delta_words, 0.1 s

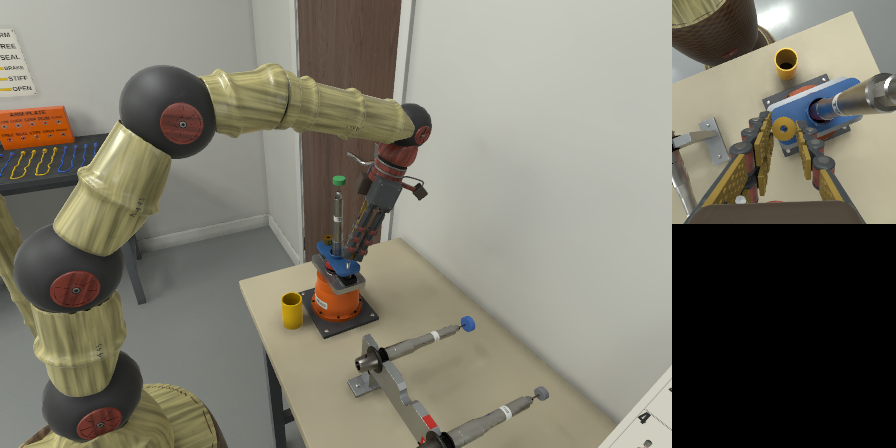R 45 466 692, -33 94 -4, -11 0 99, 26. Camera 1506, 1 51 86, 100 -2 0

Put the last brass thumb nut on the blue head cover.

R left 1 down 3 away 2 tipaway 0 close 10
